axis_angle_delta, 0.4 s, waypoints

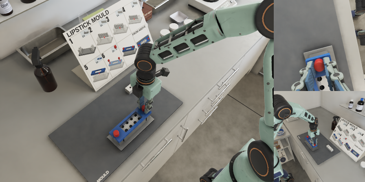R 460 63 1001, 0 -1 -100, -100 -7 0, 20. Base. Camera 118 411 1785, 43 -39 -81, -67 -75 0

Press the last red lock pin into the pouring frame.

position: 0.0 0.1 0.3; rotation: 0.98 -0.17 0.07 0.3; gripper: 0.0
base: 0.0 0.0 0.0
